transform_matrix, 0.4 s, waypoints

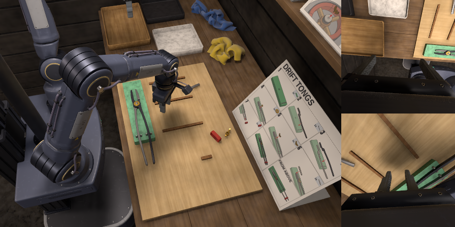R 439 -19 93, 0 0 -100, -63 -78 0, 33. L 378 361 288, 0 0 -100, 0 -100 0, 110. Base. Camera 295 -640 927, 15 56 -81, 97 -25 1
right matrix: 0.775 -0.631 -0.003 0.439 -0.631 -0.775 0.002 -0.019 -0.004 0.000 -1.000 0.093; gripper: 0.033
left matrix: 1.000 0.000 -0.001 0.378 0.000 -1.000 -0.002 0.361 -0.001 0.002 -1.000 0.288; gripper: 0.110
base: 0.000 0.000 0.000

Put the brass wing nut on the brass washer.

right matrix: 0.985 -0.175 0.003 0.542 -0.175 -0.985 -0.002 -0.086 0.004 0.001 -1.000 0.092
left matrix: 1.000 0.000 -0.001 0.378 0.000 -1.000 -0.001 0.361 -0.001 0.001 -1.000 0.288
